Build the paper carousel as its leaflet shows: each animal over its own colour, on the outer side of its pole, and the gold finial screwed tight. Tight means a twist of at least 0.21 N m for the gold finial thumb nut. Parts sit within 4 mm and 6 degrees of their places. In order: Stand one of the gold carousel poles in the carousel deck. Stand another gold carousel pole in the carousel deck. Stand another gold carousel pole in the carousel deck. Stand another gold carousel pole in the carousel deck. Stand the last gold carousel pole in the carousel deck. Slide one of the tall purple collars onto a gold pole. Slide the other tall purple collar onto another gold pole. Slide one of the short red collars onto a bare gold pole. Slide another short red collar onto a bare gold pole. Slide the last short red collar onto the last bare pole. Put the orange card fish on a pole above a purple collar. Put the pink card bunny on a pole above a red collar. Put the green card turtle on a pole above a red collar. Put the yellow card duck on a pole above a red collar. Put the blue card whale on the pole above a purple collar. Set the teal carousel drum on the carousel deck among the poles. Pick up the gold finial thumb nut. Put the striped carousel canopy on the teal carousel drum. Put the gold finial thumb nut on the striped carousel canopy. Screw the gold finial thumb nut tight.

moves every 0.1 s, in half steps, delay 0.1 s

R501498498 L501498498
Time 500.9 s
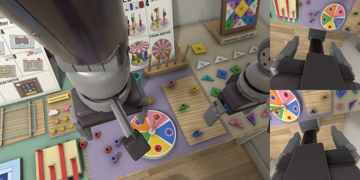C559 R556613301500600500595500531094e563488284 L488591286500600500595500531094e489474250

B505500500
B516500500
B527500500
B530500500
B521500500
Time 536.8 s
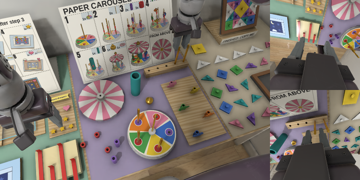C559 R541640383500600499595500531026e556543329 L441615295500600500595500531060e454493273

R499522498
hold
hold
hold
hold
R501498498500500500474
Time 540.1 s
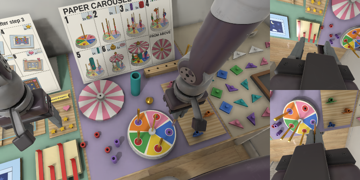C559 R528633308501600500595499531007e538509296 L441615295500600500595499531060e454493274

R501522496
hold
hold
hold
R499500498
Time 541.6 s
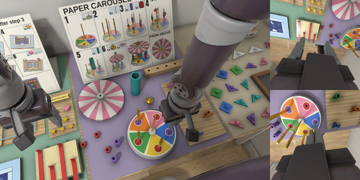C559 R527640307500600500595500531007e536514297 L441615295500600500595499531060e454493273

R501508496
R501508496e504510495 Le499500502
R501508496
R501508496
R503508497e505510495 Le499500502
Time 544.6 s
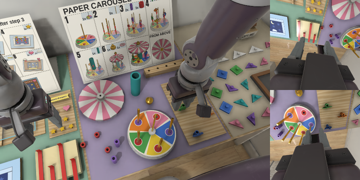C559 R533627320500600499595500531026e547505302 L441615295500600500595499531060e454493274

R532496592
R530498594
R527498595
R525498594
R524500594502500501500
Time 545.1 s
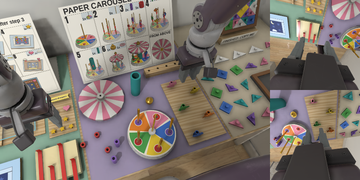C559 R541627345500600499595500531026e554510313 L441615295500600500595499531060e454493274

R524500594
R525500596
R525502596
R524502594
R522504591
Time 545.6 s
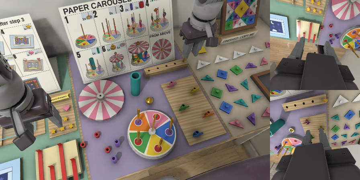C559 R546627368500600499595501531026e558519322 L441615295500600500595499531060e454493273

R519520580
R514542562
R507560533
R501566511
R498558499
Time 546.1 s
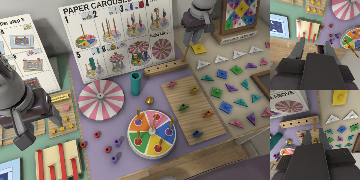C559 R550637386500600499595501531026e561541330 L441615295500600500595500531060e454493273

R499542498
R499522498
R499508498
R501500498
hold
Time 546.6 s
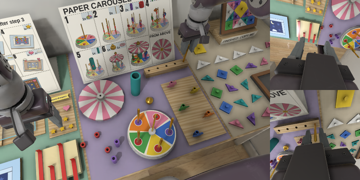C559 R550645386500600500595500531026e561547330 L441615295500600500595500531060e454493273

hold
R501498498500500500474
hold
hold
hold
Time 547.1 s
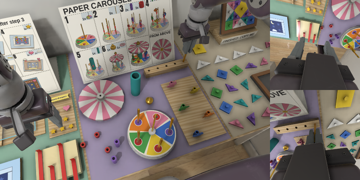C559 R550645386500600500595500531007e561547331 L441615295500600500595500531060e454493273

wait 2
R501478496
R501456496
R499432498
R496420493
R484436467
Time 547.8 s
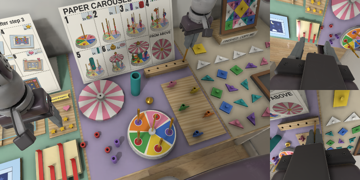C559 R550635386500600501595500531007e561539330 L441615295500600500595500531060e454493273

R473464441
R466486422
R463494417
R460498414
R458500413
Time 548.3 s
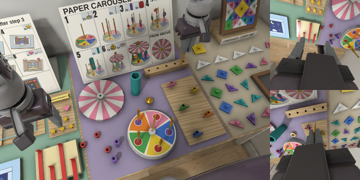C559 R541628367500600501595500531007e555520321 L441615295500600500595500531060e454493274

R457502415
R459504416
R459502416
R460502414
R460502414
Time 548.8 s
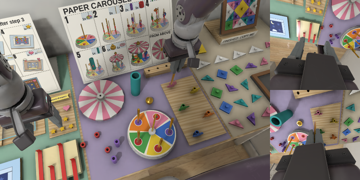C559 R529629346500600501595500531007e547513312 L441615295500600500595500531060e454493274

R460504412
R460504414
R463506417
R468512429
R474522445
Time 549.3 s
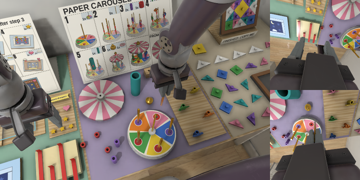C559 R519631325500600500595500531007e538511302 L441615295500600500595499531060e454493274

R485530471 L502498499
R496532491
R502520499
hold
hold
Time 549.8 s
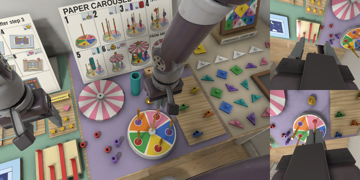C559 R517637321500600500595500531007e535515301 L441615295500600500595499531060e454493274

hold
hold
R502502499
R502504499
R502504499
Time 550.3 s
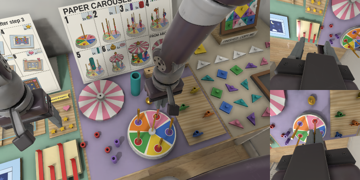C559 R517638321500600500595500531007e535515302 L441615295500600500595499531060e454493274

R501502498
R501504498
R502506499
R502508499
R502508499
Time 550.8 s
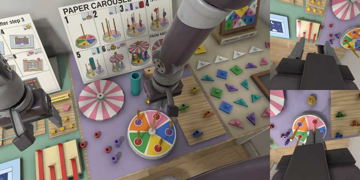C559 R517639321500600500595500531007e534517302 L441615295500600500595499531060e454493274

R502508499
R502508499
R502508499
R502508499
R501508498
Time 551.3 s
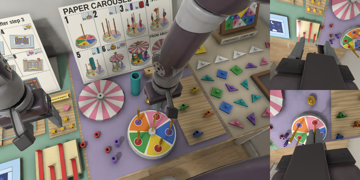C559 R517642321500600500595500531007e534519303 L441615295500600500595499531060e454493274

R501508498
R502506501
R502506501
R502508501
R502510499
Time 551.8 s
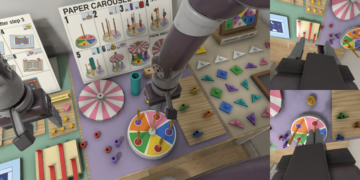C559 R517644321500600499595500531007e533521303 L441615295500600500595499531060e454493274

R502498499
hold
hold
hold
hold
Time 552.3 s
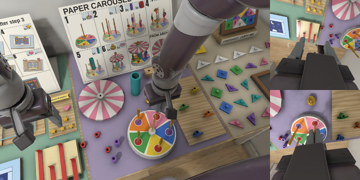C559 R517643321500600499595500531007e533521303 L441615295500600500595499531060e454493274

hold
R502498499500500500519
hold
hold
hold
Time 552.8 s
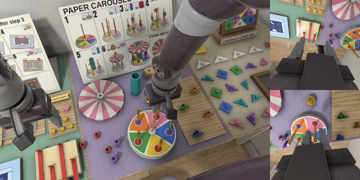C559 R517643321500600500595500531026e533521303 L441615295500600500595499531060e454493274

R502486499
R502460501
R504436499
R505428497
R503442497
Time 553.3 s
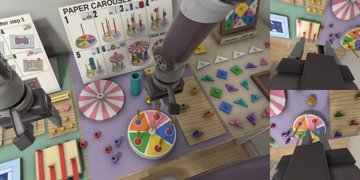C559 R518632321500600500595500531026e536511300 L441615295501600500595499531060e454493274

R503470497
hold
hold
hold
R512496501500492500504 L513502499500500500503
